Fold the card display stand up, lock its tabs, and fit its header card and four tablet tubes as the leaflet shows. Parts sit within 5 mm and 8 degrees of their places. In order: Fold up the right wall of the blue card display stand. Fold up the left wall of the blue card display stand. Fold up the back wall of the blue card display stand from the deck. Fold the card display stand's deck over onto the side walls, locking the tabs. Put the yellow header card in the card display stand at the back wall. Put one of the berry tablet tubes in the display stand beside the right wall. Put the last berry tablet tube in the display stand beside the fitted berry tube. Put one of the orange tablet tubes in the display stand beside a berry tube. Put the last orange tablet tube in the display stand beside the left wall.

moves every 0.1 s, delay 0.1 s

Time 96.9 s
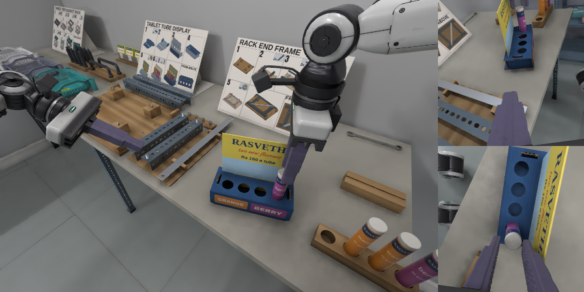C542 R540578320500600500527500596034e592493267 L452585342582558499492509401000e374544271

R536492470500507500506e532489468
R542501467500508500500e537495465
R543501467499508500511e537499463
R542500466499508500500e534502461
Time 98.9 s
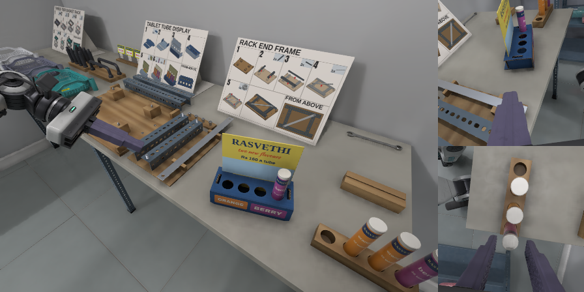C542 R590582281500600500556501583044e635515220 L452584342582558499492509401000e374544271

R500523499e504514502
R499515500
R500507500
hold
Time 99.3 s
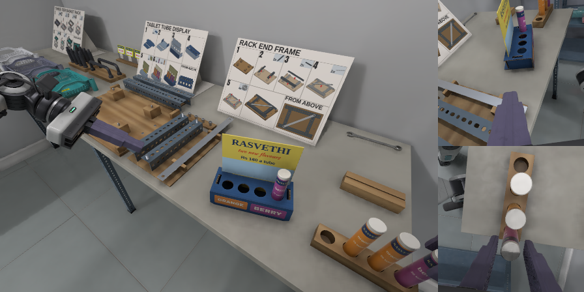C542 R590590281500600499556501583040e636520220 L452585342582558499492509401000e374544271

hold
R500500500500500500460
hold
hold
hold
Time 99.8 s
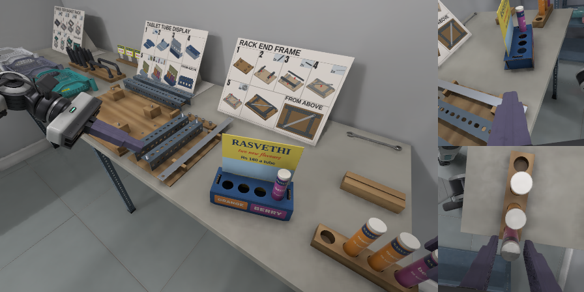C542 R590590281500600500556501583027e636520220 L452585342582558499492509401000e374544271

hold
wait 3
R500492500
R500483500
R500469500
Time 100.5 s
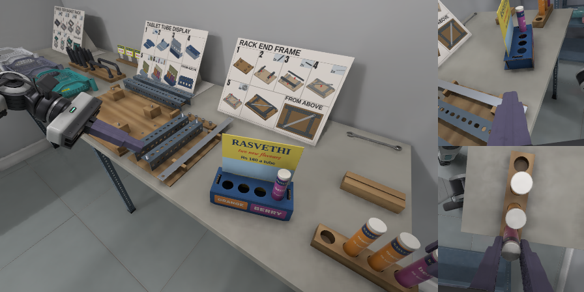C542 R590588281499600500556501583026e636519220 L452585342582558499492509401000e374544271

R497460498500499500500
R483467488500496500500
R469481482500494499500e494483504
R460493496500493499500e487473521
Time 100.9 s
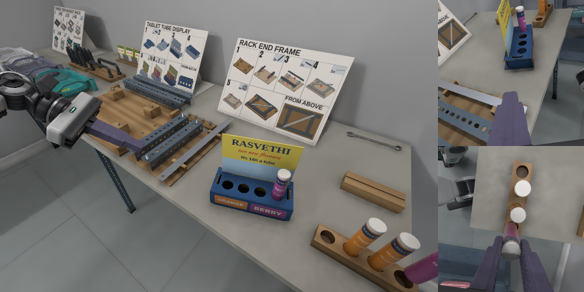C542 R587574278499600500554500584026e635515220 L452585342582558499492509401000e374544271

R455499516499493501500e480468539
R455501527499493501500
R457500531500493501500
R462500536501493501500
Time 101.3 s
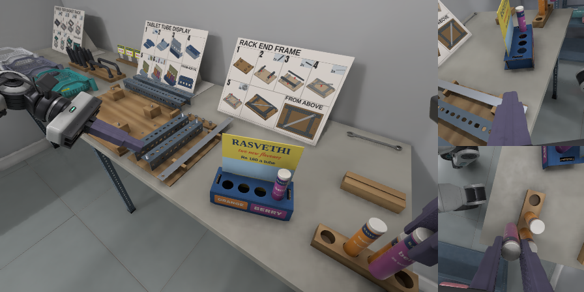C542 R569572282501600499545501589026e627502234 L452585342582558499492509401000e374544270

R467501540501493501500
R470501541501493501500
R469501540501493501500e468495535
R465501537501493501500e465496534
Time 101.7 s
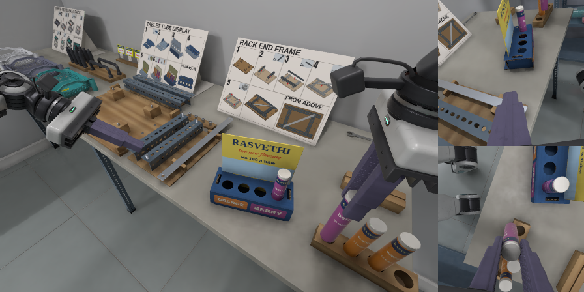C542 R552572300500600499534501594026e610497256 L452585342582558499492509401000e374544271

R461500533501494500500e463498533
R456500526502496500500e462498529
R455501521503497500500e462498524
R467502522508498499500
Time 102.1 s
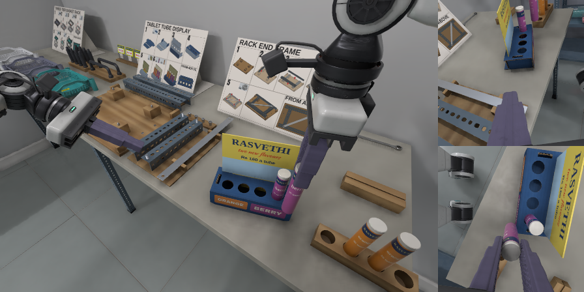C542 R536572311501600499527500596026e597496267 L452585342582558499492509401000e374544271

R481503524513499498500
R492507518511499498500
R497511510506500499500
R500509505
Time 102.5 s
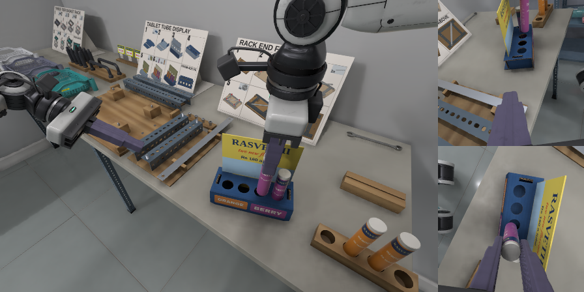C542 R526574320503599513525486596026e587494271 L452585342582558499492509401000e374544271

hold
hold
hold
R500502500
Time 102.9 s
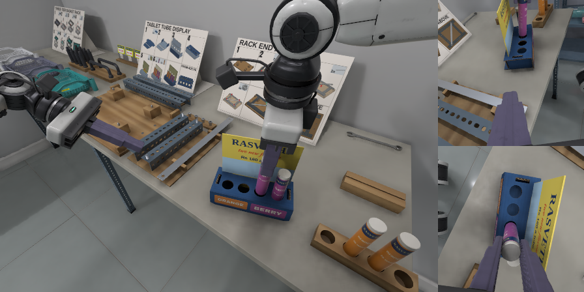C542 R526576321503599515525485596026e587495271 L452585342582558499492509401000e374544271

R501506500500501499500
R500507499
R499505499500500500500
R500505499
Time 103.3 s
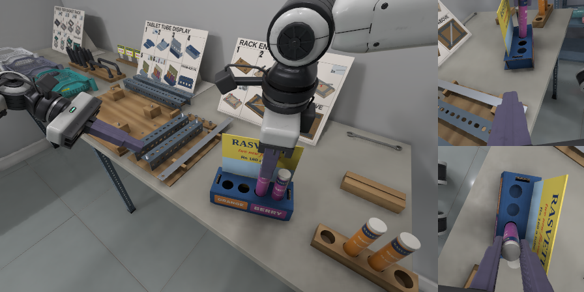C542 R526578321504599515526484595026e587496272 L452585342582558499492509401000e374544271

R500504500499500500500
hold
R500500499499500500500
hold
